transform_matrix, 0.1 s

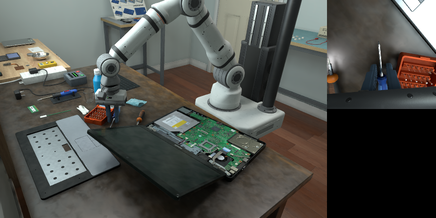R 614 -83 14, 0 0 -100, 78 -62 0, 18. Base. Camera 945 730 546, -51 -71 -49, -82 57 2
matrix: 0.620 0.785 0.000 0.614 0.785 -0.620 0.004 -0.083 0.004 -0.003 -1.000 0.014; gripper: 0.018
base: 0.000 0.000 0.000

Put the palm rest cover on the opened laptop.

matrix: 0.620 0.785 0.001 0.613 0.785 -0.620 0.004 -0.084 0.004 -0.002 -1.000 0.014; gripper: 0.000
